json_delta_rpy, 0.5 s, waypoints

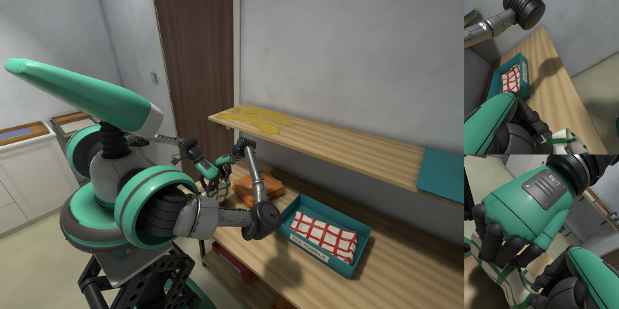R 429 -14 190, 0 2 -100, -32 95 2, 0, tips 16 34 124, 21 49 125, 3 46 125, -12 47 122, -28 49 109. L 326 -30 187, -1 -1 -100, -18 98 -1, 0, tips 14 -31 124, 21 -45 124, 2 -46 125, -12 -46 120, -27 -49 109. Base. Camera -120 -588 786, 63 59 -51, 68 -74 -1

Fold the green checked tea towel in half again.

{"right": {"position": {"x": 0.9, "y": -79.6, "z": -57.9}, "rotation": {"roll": -0.3, "pitch": 0.1, "yaw": -4.6}, "thumb": {"thumb_x": 1.7, "thumb_y": 26.7, "thumb_z": -11.0}, "index": {"index_x": -2.6, "index_y": -17.4, "index_z": -8.5}, "middle": {"middle_x": 2.2, "middle_y": -7.6, "middle_z": -4.5}, "little": {"little_x": 0.1, "little_y": 0.0, "little_z": 0.0}}, "left": {"position": {"x": 0.0, "y": -79.7, "z": -57.8}, "rotation": {"roll": -0.4, "pitch": 0.0, "yaw": -4.5}, "thumb": {"thumb_x": 3.8, "thumb_y": -27.9, "thumb_z": -11.0}, "index": {"index_x": -2.7, "index_y": 14.1, "index_z": -7.2}, "middle": {"middle_x": 2.1, "middle_y": 7.8, "middle_z": -4.4}, "ring": {"ring_x": -0.3, "ring_y": 1.0, "ring_z": -0.2}, "little": {"little_x": 0.1, "little_y": 0.0, "little_z": 0.0}}, "base": {"forward": 0.2, "left": -0.1, "turn_left": 0.0}}
